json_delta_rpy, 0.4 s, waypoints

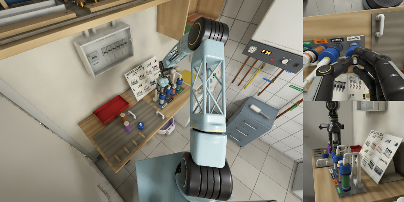R 776 -63 184, 0 0 -100, -46 89 0, 10, tips 0 -13 176, 30 9 178, 0 20 179, -30 9 178. Camera 14 189 1044, 61 -12 -78, -19 -98 0

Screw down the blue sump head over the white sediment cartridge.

{"arm": {"position": {"x": -0.1, "y": 0.4, "z": -0.2}, "grip": 0.00, "thumb": {"thumb_x": 0.0, "thumb_y": 22.8, "thumb_z": -12.5}, "index": {"index_x": 0.0, "index_y": -11.4, "index_z": -5.4}, "middle": {"middle_x": 0.0, "middle_y": -14.7, "middle_z": -5.3}, "ring": {"ring_x": 0.0, "ring_y": -11.4, "ring_z": -5.4}}}
